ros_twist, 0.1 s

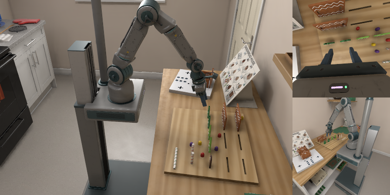R 528 -38 170, 32 -4 -95, -14 -99 -1, 52. Base. Camera 359 -1272 984, -10 83 -55, 99 11 -1

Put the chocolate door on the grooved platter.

twist: {linear: {x: 0.018, y: -0.210, z: -0.004}, angular: {x: -0.04, y: -0.15, z: 0.00}}
gripper: {position: 0.052}
cmd_vel: {linear: {x: 0.000, y: 0.000}, angular: {z: 0.00}}
